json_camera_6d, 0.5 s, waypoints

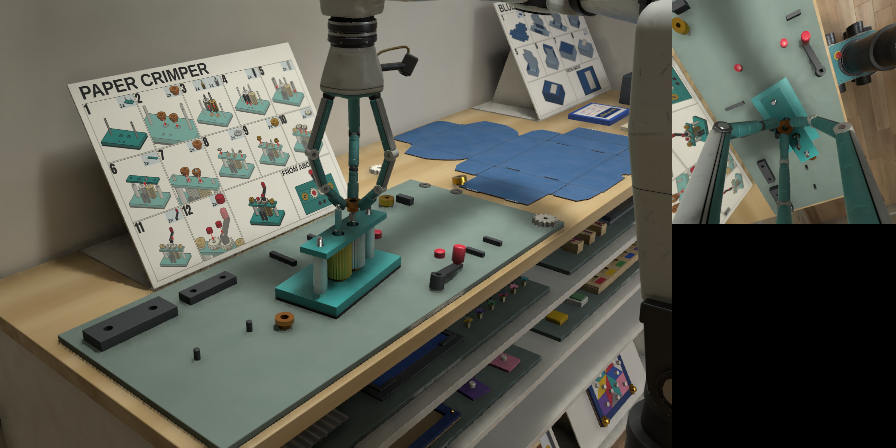R 22 -33 966, 1 92 40, -7 40 -91, 17, tips 0 -14 199, 14 9 199, -13 8 199. Base. Camera 485, -1 -92 -40
{"arm": {"position": [0.022, -0.033, 0.966], "rotation": [0.998, 0.020, -0.066, -0.068, 0.401, -0.913], "gripper": 0.017, "thumb": [0.000, -0.014, 0.199], "index": [0.014, 0.009, 0.199], "middle": [-0.013, 0.008, 0.199]}, "base": [0.000, 0.000, 0.000]}

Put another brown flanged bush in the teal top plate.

{"arm": {"position": [0.022, -0.032, 0.965], "rotation": [0.998, 0.031, -0.061, -0.068, 0.420, -0.905], "gripper": 0.003, "thumb": [0.000, -0.002, 0.195], "index": [-0.002, -0.002, 0.192], "middle": [0.002, 0.001, 0.194]}, "base": [0.000, 0.001, 0.000]}
